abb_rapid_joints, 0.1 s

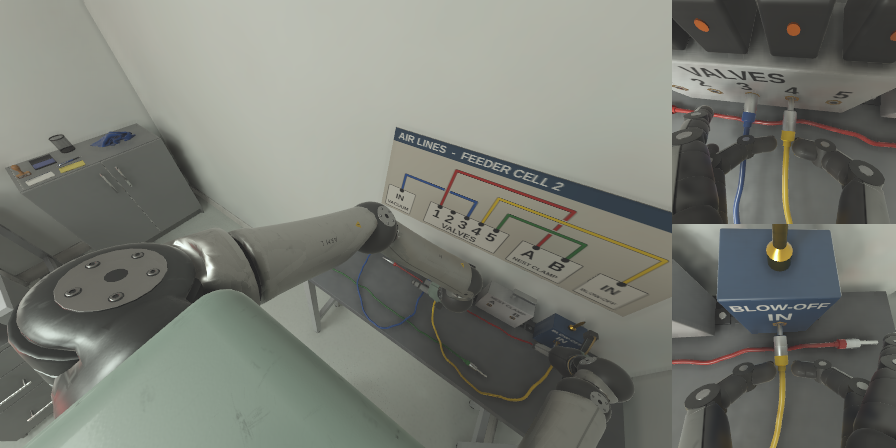R joints 12 -6 22 82 6 -60 59, 633 -367 41, 52 -10 -85, -2 -99 10, 14, tips 0 -17 129, 23 101 130, 0 15 131, -23 100 131. L joints 71 -7 -121 56 -49 -33 -114, 637 -20 40, 53 11 -84, 4 -99 -11, 14, tips 0 17 129, 23 -82 144, 0 -15 132, -23 -82 143. Torso joints 939. Base. Camera 120 45 805, 54 40 -74, 59 -81 0
T_ROB_R: MoveAbsJ [12.4,-5.9,22.3,82.3,6.1,-59.8,59.5], vmax, fine, tool0;
T_ROB_R: g_MoveTo 13.9;
T_ROB_R: Set_thumb [0.0,-16.9,129.2];
T_ROB_R: Set_index [23.0,101.1,130.5];
T_ROB_R: Set_middle [0.0,14.8,130.6];
T_ROB_R: Set_ring [-23.0,100.1,131.3];
T_ROB_L: MoveAbsJ [71.5,-6.7,-121.1,56.1,-49.1,-33.0,-114.0], vmax, fine, tool0;
T_ROB_L: g_MoveTo 14.3;
T_ROB_L: Set_thumb [0.0,17.4,128.7];
T_ROB_L: Set_index [23.0,-81.7,143.6];
T_ROB_L: Set_middle [0.0,-14.7,132.0];
T_ROB_L: Set_ring [-23.0,-81.8,143.3];
Set_torso [939.4];
Set_base [0.0,0.0,0.0];

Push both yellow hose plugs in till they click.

T_ROB_R: MoveAbsJ [11.2,-6.7,23.2,83.3,4.9,-58.0,59.3], vmax, fine, tool0;
T_ROB_R: g_MoveTo 14.0;
T_ROB_R: Set_thumb [0.0,-16.9,129.3];
T_ROB_R: Set_index [23.0,101.6,130.1];
T_ROB_R: Set_middle [0.0,14.8,130.5];
T_ROB_R: Set_ring [-23.0,102.5,129.6];
T_ROB_L: MoveAbsJ [70.9,-6.7,-121.0,56.7,-49.6,-34.5,-112.4], vmax, fine, tool0;
T_ROB_L: g_MoveTo 14.2;
T_ROB_L: Set_thumb [0.0,17.1,128.7];
T_ROB_L: Set_index [23.0,-94.7,135.6];
T_ROB_L: Set_middle [0.0,-15.6,131.2];
T_ROB_L: Set_ring [-23.0,-94.8,135.3];
